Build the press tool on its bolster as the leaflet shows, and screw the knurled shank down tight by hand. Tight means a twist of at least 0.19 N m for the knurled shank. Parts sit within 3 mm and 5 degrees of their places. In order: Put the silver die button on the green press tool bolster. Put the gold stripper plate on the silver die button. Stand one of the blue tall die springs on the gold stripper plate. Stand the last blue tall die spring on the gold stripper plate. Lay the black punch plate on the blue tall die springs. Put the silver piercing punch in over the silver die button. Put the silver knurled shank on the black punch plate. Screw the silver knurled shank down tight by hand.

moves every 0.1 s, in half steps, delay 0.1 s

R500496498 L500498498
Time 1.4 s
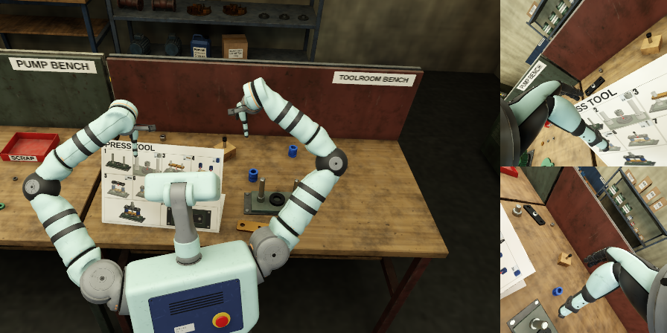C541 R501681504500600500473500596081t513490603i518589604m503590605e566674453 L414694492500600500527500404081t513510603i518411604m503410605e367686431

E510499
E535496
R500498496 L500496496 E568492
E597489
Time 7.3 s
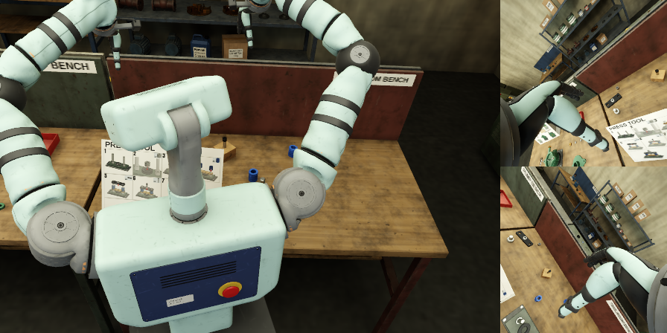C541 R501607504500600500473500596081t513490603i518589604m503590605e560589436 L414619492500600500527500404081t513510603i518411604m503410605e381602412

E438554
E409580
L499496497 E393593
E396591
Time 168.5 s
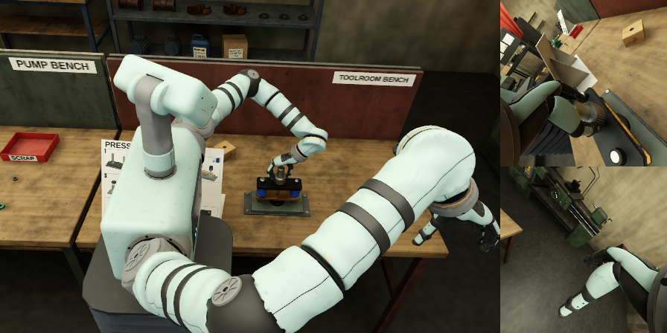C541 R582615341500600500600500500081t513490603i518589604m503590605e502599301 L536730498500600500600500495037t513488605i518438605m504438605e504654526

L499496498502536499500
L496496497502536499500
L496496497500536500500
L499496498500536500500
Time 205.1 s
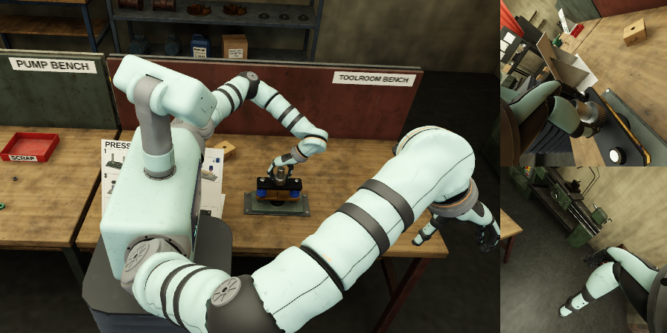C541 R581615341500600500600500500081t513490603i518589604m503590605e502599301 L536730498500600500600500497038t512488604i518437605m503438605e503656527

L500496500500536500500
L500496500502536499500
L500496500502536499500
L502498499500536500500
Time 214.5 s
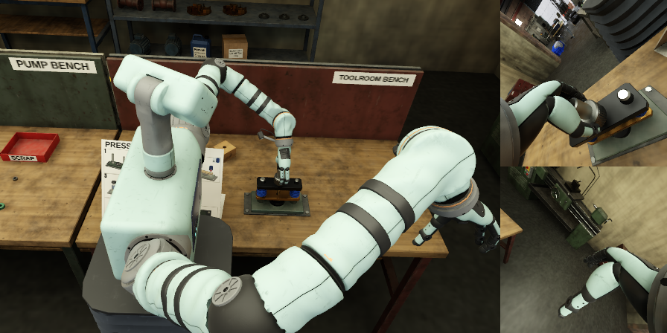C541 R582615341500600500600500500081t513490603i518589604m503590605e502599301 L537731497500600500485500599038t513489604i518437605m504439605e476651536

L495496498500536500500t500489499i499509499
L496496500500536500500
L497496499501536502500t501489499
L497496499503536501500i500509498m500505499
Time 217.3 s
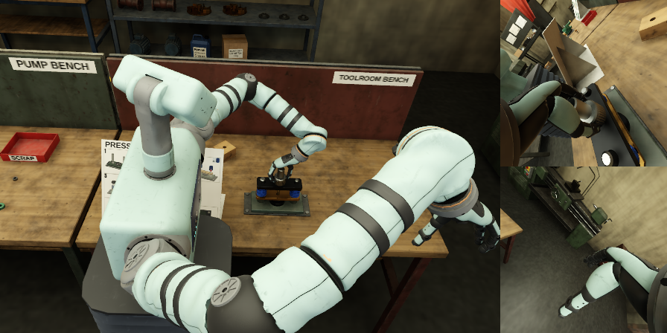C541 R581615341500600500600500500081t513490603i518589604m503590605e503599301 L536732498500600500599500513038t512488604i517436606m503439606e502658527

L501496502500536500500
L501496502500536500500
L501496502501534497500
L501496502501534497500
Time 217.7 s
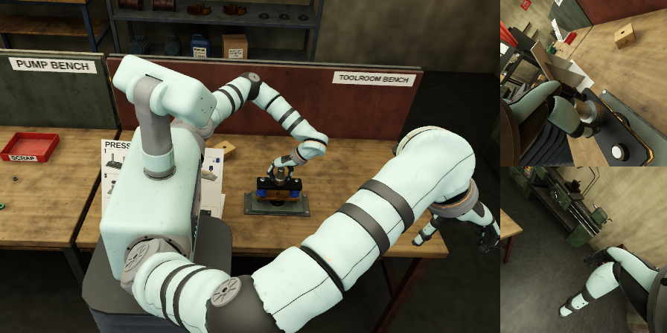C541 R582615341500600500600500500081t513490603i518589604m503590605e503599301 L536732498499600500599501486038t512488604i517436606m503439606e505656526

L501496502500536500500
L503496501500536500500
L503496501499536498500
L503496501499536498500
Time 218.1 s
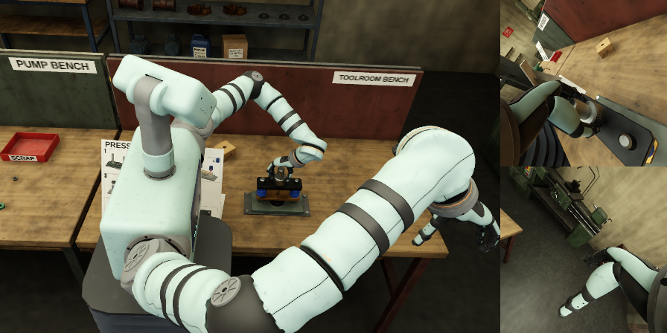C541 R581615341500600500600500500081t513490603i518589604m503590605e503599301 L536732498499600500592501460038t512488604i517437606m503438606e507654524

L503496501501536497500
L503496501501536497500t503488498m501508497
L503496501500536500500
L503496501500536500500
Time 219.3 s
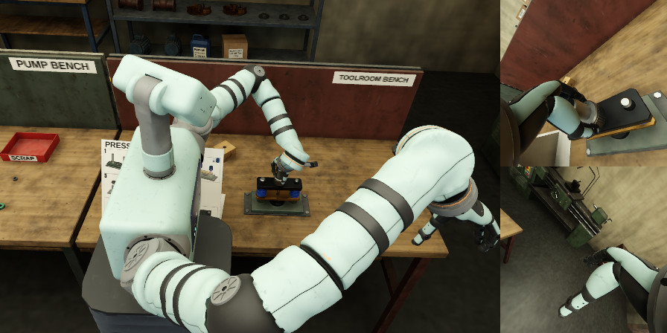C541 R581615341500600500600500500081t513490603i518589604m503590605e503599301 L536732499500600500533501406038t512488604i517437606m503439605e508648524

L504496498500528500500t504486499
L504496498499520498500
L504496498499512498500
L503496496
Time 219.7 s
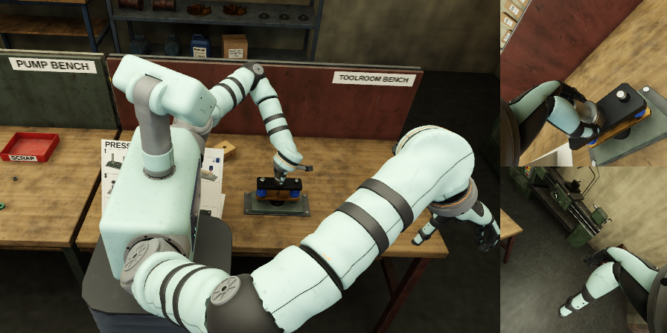C541 R581615341500600500600500500081t513490603i518589604m503590605e503599301 L537732499499600501512501401038t512489604i517438606m503439605e506647525

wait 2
Lt503489499i500508499m501505499
Lt501496500i500503500m500502500
Lt500501500i500499500m500499500
Lt500501500i500499500
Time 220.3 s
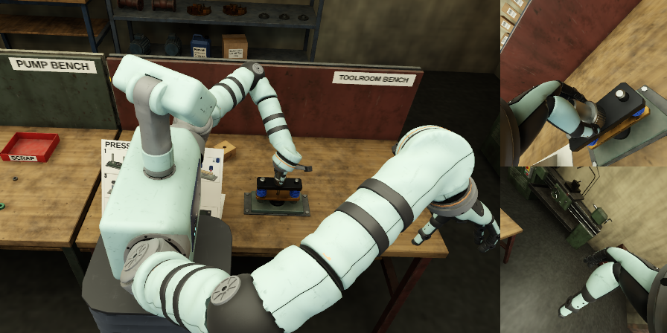C541 R581615341500600500600500500081t513490603i518589604m503590605e503599301 L537732499499600501510501401039t512489605i517437606m503438606e506646525

Lt500502500i500498500m500499500
Lt500503500i500498500m500498500
Lt501505500i500493500m500493500
Lt501505500i500492500m501490499
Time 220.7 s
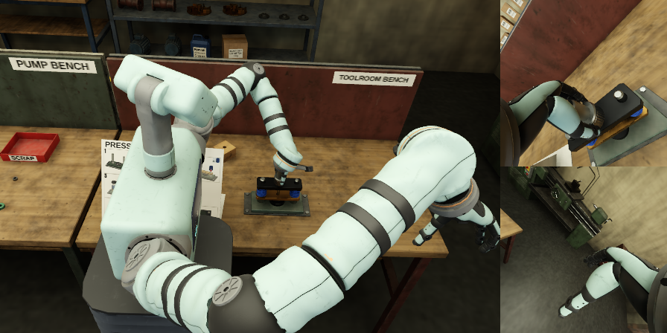C541 R582615341500600500600500500081t513490603i518589604m503590605e502599301 L537732498500600501510501401045t511492605i517434606m502435606e506646525

Lt501502500
Lm501497500
L497498499500498500500
L497498499500486500500t500499500i501500499
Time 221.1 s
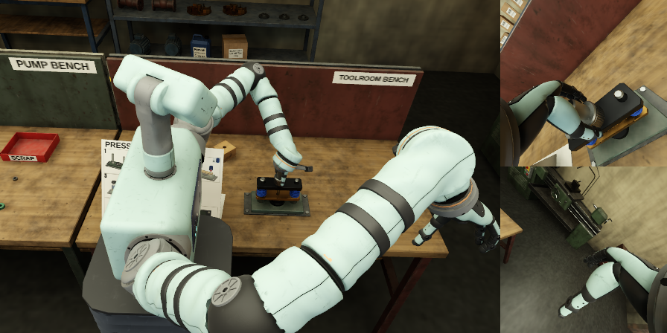C541 R582615341500600500600500500081t513490603i518589604m503590605e502599301 L537732498500600501510501401055t512495605i517427606m503427605e506646525

L497498499500470500500
L497498499499452498500
L497496499499440498500
L497496499500434500500
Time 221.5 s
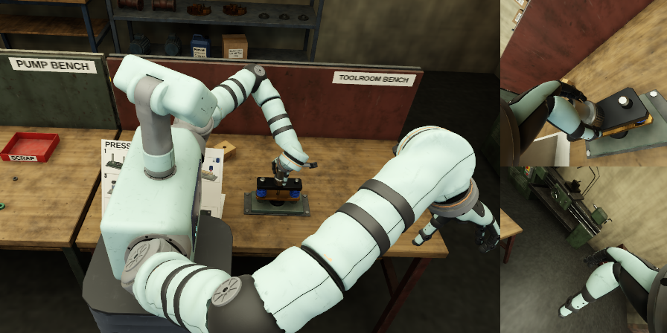C541 R582615341500600500600500500081t513490603i518589604m503590605e502599301 L537732498500600500538500407054t512494605i518427605m504427605e508648524

L497498499500432500500
L497498499500434500500
L497498499500434500500
L496498497500434500500
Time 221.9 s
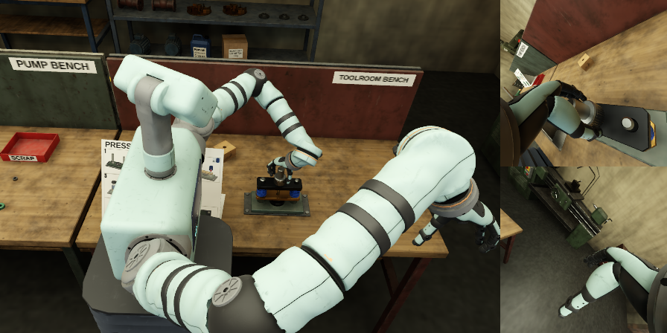C541 R582615341500600500600500500081t513490603i518589604m503590605e502599301 L537732498500600500579500439054t512494605i518427605m504427605e508652524

L496498497500434500500
L497498499500434500500
L497496499500434500500
L497496499499436498500
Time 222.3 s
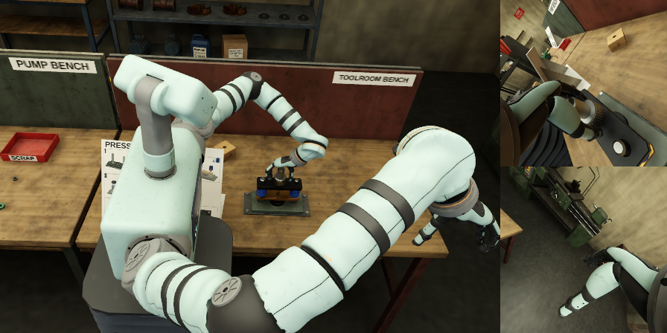C541 R582615341500600500600500500081t513490603i518589604m503590605e502599301 L537732498500600501599500486054t512494605i518427605m504427605e506655525

L498498501499434498500
L498498501500434500500
L497496499500434500500
L498498496499434498500
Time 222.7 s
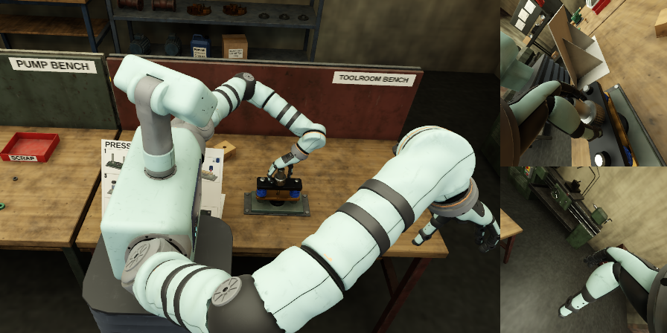C541 R582615341500600500600500500081t513490603i518589604m503590605e502599301 L537732498500600501593500537054t512494605i518427605m504427605e500658528

L499498498499434498500
L497496499499434498500
L497496499500434500500
L499498498500434500500
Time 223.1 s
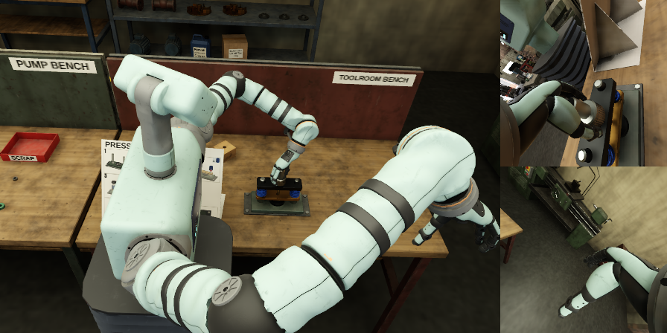C541 R582615341500600500600500500081t513490603i518589604m503590605e502599301 L537732498500600501562500578054t512494605i518427605m504427605e491659532

L499498498499434498500
L498496496499434498500
L498496496499434498500
L499498498499434498500
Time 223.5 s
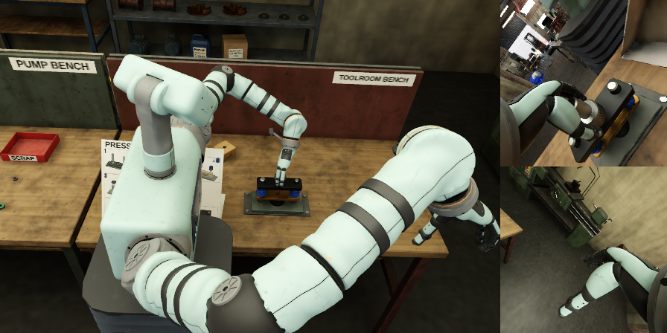C541 R582615341500600500600500500081t513490603i518589604m503590605e502599301 L537732498499600500515500599054t512494605i518427605m504427605e482656535

L497498499499434498500
L496498497501434497500
L498496496501438497500
L498496496499450498500
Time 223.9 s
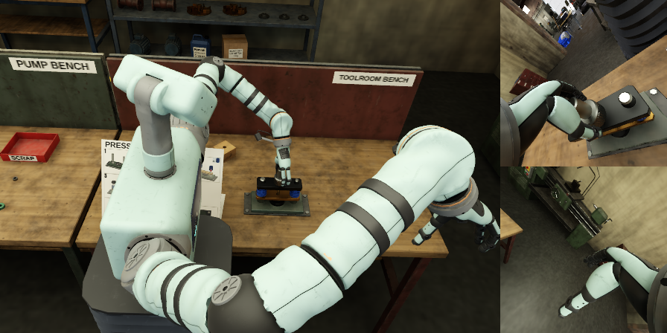C541 R582615341500600500600500500081t513490603i518589604m503590605e503599301 L537732498500600500465500594054t512494605i518427605m504427605e474649536

L496498497499464498500
L496498497500480500500
L498496496500494500500
L499496498
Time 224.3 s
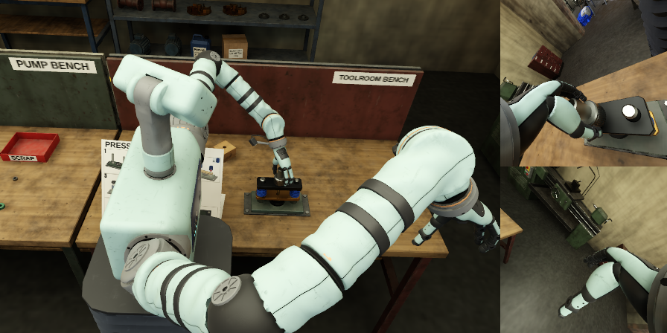C541 R582615341500600500600500500081t513490603i518589604m503590605e503599301 L537732498500600500444500583054t512494605i518427605m504427605e471644536

hold
Lt500498500i500504501m500503500
Lt500496500i500506501m500505500
Lt500496500m500505500
Lt500496500i500504500m500505500
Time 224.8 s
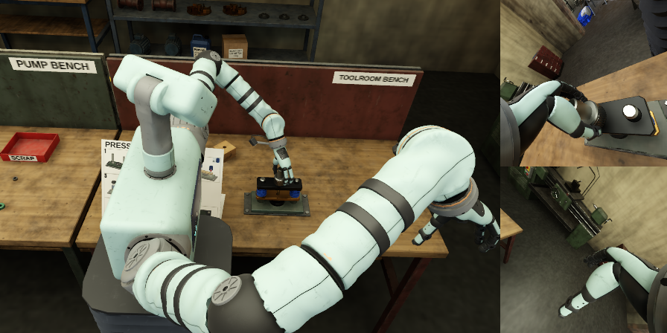C541 R582615341500600500600500500081t513490603i518589604m503590605e503599301 L537732498500600500444500583048t513492605i518432606m504431605e471644536

Lt500496500i500506500m500505500
Lt500501500m500505500
Li500506500m500505500
Li500502500m500505500
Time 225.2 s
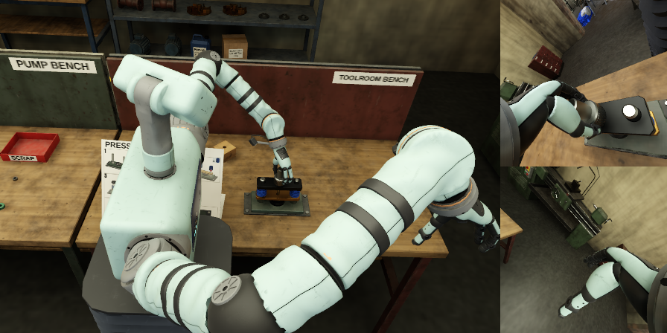C541 R582615341500600500600500500081t513490603i518589604m503590605e503599301 L537732498500600500444500583042t513491605i518437606m504437605e471644536

Lm500505500
Lt500498500i499504499m500501499
Lt501492500i499507499m500502499
Lt501487499i499510498m500504499
Lt501486498i500511497m500505498
Lt501485498i500512497m500506498
hold
L497496499500508500500t500486498
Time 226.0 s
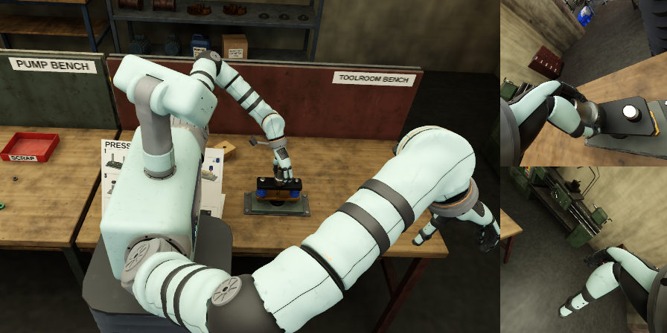C541 R582615341500600500600500500081t513490603i518589604m503590605e502599301 L537732497500600500444500583038t513490605i518439605m503440605e471644536

L497496499500518500500
L497496499500526500500
L497496499502532499500
L496496500502536499500
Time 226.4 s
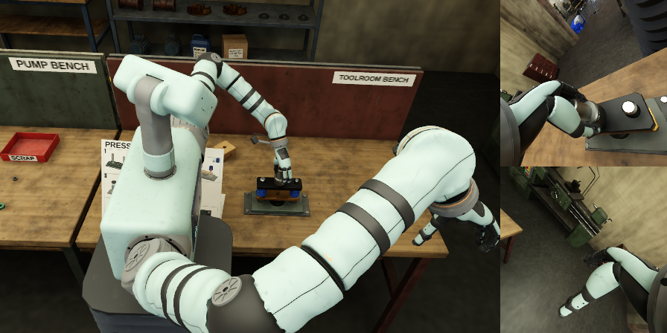C541 R582615341500600500600500500081t513490603i518589604m503590605e502599301 L537732497500600500455500589038t513490604i518439605m503440605e472646536

L496496500500538500500
L497496499500538500500
L497498499500536500500
L498496501500536500500
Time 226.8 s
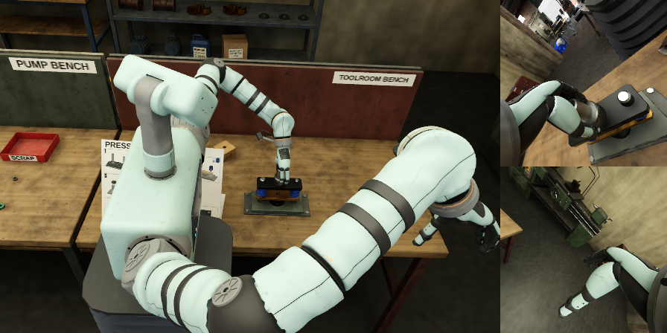C541 R582615341500600500600500500081t513490603i518589604m503590605e502599301 L537732497500600500482500598038t513490604i518439605m503440605e475651536

L498496501500536500500
L498496501500536500500
L498496501501538502500
L498496501503538501500
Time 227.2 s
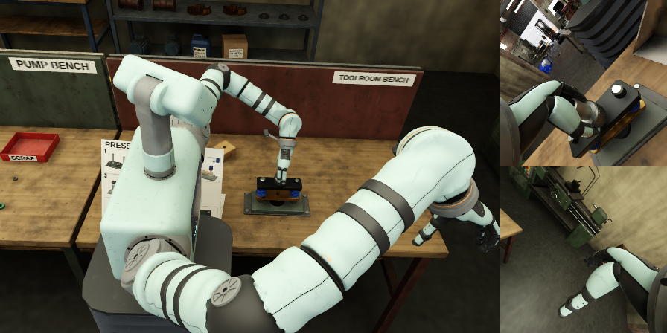C541 R582615341500600500600500500081t513490603i518589604m503590605e502599301 L537732497500600500510500600038t513489604i518438605m503440605e479655536

L498496501502536499500
L498496501500536500500
L498496501500536500500
L499496503502536499500
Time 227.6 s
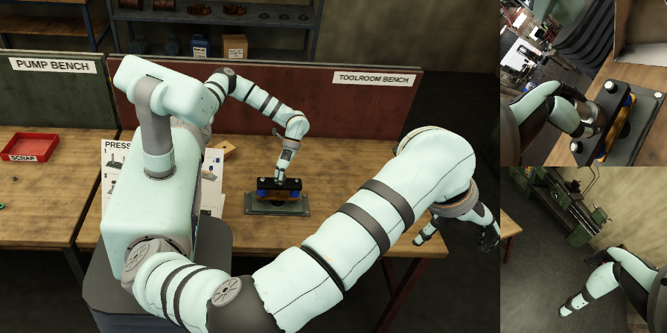C541 R582615341500600500600500500081t513490603i518589604m503590605e502599301 L537732497500600500537500593038t513489604i518438605m503440605e485658535

L501496502502538499500
L501496502500538500500
L501496502500536500500t499487498i499513497
L501498502502536499500
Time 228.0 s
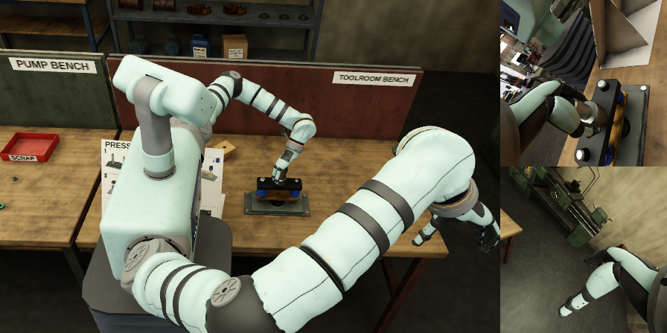C541 R581615341500600500600500500081t513490603i518589604m503590605e502599301 L537732497500600499562500578038t513489604i518438606m503439605e490660533

L501498502502536499500
L501496502502530499500
L501496502502522499500
hold
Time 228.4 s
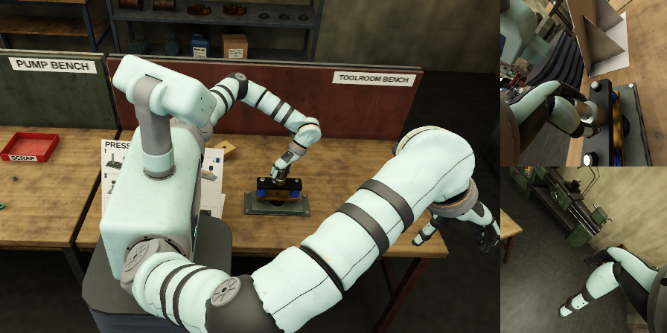C541 R581615341500600500600500500081t513490603i518589604m503590605e503599301 L536732497500600500580500560038t513488604i518438606m503439605e494660531

hold
L501496502500508500500
L501496502500518500500
L503498501502526499500
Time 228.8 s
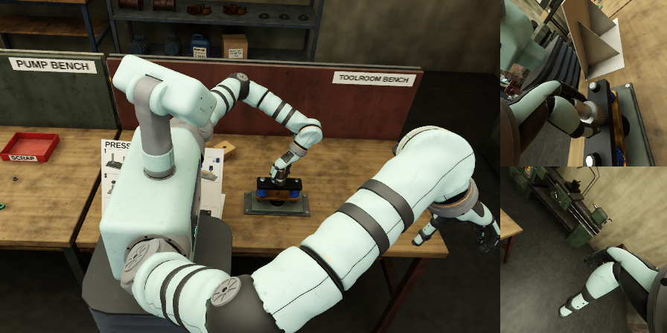C541 R581615341500600500600500500081t513490603i518589604m503590605e503599301 L536732498499600500584501554038t513489604i518438606m503439605e496660530

L503496501502532499500
L501496502501534497500t498488499
L501498502501536497500
L503496501500536500500
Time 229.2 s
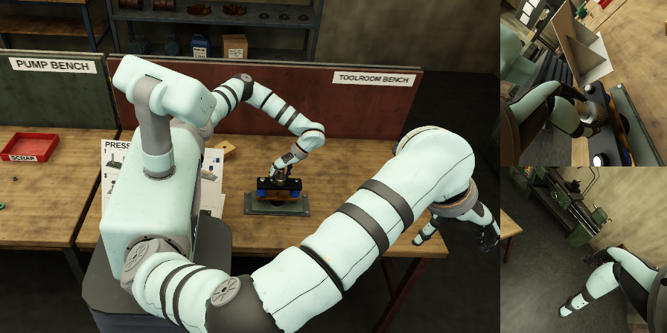C541 R581615341500600500600500500081t513490603i518589604m503590605e503599301 L536732498500600500594500534038t512488604i518438606m503439605e499659529

L503496501500536500500
L503498501502536499500
L502498499502536499500
L502498499500536500500
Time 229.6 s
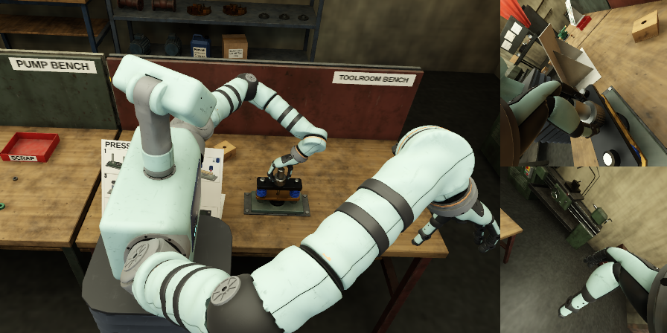C541 R581615341500600500600500500081t513490603i518589604m503590605e503599301 L536732498500600500600500507038t511488605i518437606m503438605e503658527

L502496499500536500500t501488498m501508498
L502496499501536497500
L502498499501536497500
L502498499500536500500
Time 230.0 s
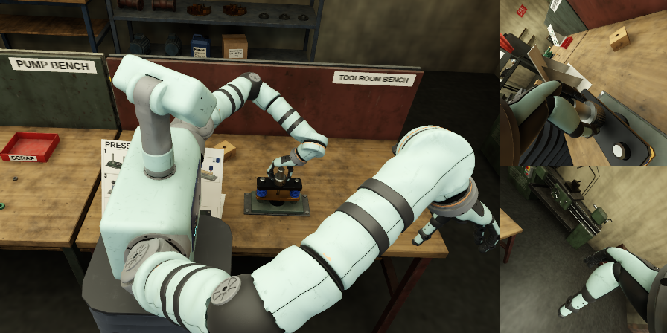C541 R582615341500600500600500500081t513490603i518589604m503590605e503599301 L536732498500600500598500480038t511488604i518438606m503438605e505656526

L502498499500536500500
L502498499501536497500
L504498498501536497500t502488498
L504496498500536500500
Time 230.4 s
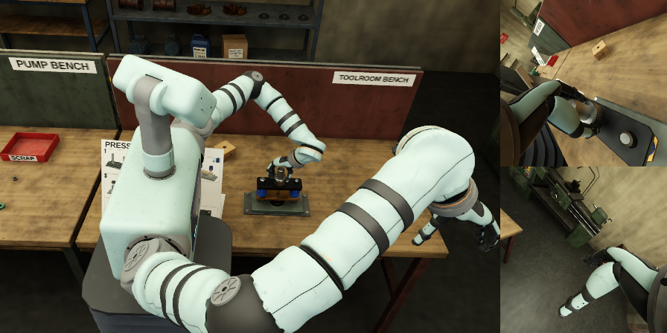C541 R581615341500600500600500500081t513490603i518589604m503590605e503599301 L536732498500600500589500454038t511488604i518438605m504438605e507654524

L504496498500536500500
L504498498499536498500
L502498499499536498500
L502498499501538497500
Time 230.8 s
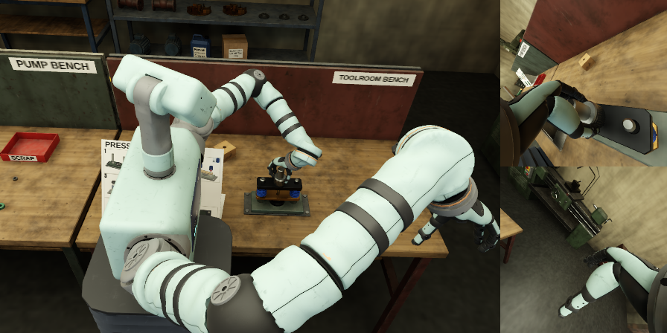C541 R581615341500600500600500500081t513490603i518589604m503590605e503599301 L536732498499600500573501432038t511488604i518438605m504439605e508652524

L504498498501536497500
L503496496500536500500t503487499m500507499
L503496496500536500500
L503498496499536498500
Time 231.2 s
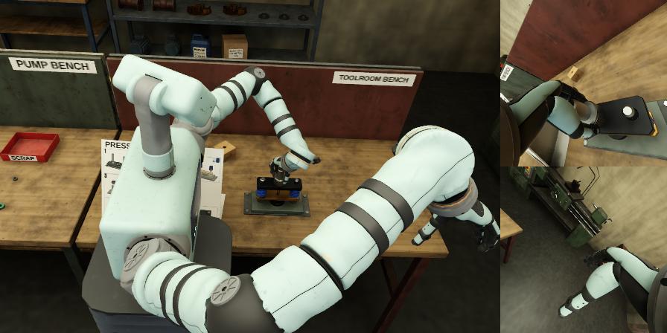C541 R581615341500600500600500500081t513490603i518589604m503590605e503599301 L536732499500600501551501414038t512489604i518438605m503439605e508650524

L503498496499536498500
L504496498499538498500
L504496498499536498500
L503496496500528500500t498487498m501505498
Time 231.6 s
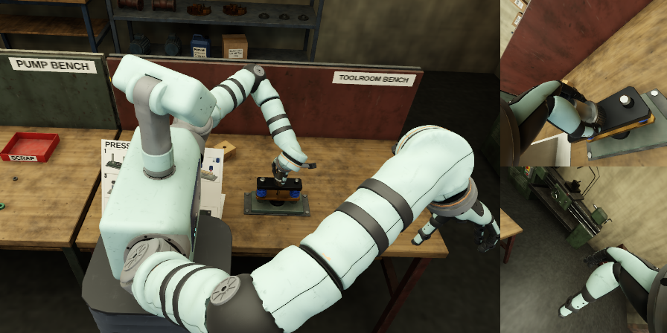C541 R581615341500600500600500500081t513490603i518589604m503590605e503599301 L536732499500600501526501404038t514489604i517438605m503440606e507648524

L503496496500522500500
hold
L500496496499504498500
Lt496486498i500512498
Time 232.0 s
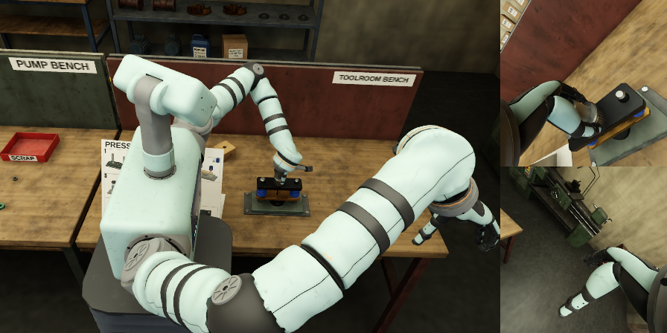C541 R582615341500600500600500500081t513490603i518589604m503590605e503599301 L537732499499600501511501401038t515489604i517439605m503439605e506647525

hold
Lt496483497i500514497m501507498
Lt497473494i500520494m501511497
Lt498468491i500523492m501512496
L500496496499506498500t498467491i500525492m501514496
